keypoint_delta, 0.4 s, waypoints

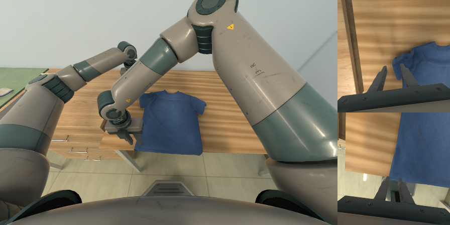R -157 510 223, 5 100 -1, 100 -5 0, 32. L -199 502 566, 0 100 0, 100 0 9, 49. Base. Head 0 52. Camera 575, 0 79 62, 100 0 0

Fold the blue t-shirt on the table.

R489547499501500502501500503 L500551494504497497520503503 B500500500
